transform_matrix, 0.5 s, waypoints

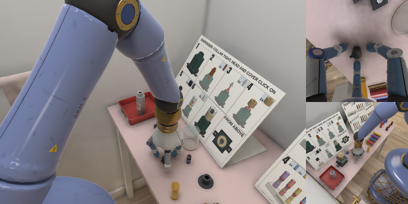R 413 214 20, 0 0 -100, 66 -75 0, 47, tips 0 -32 145, 27 16 145, -27 16 145. Base. Camera 223 -201 641, 26 72 -64, 94 -34 -1
matrix: 0.753 0.659 -0.001 0.413 0.659 -0.753 0.001 0.214 0.000 -0.001 -1.000 0.020; gripper: 0.047; thumb: 0.000 -0.032 0.145; index: 0.027 0.016 0.145; middle: -0.027 0.016 0.145
base: 0.000 0.000 0.000

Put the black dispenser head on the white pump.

matrix: 0.753 0.659 0.002 0.413 0.659 -0.753 0.003 0.215 0.003 -0.001 -1.000 0.017; gripper: 0.037; thumb: 0.000 -0.029 0.146; index: 0.024 0.014 0.146; middle: -0.024 0.014 0.146
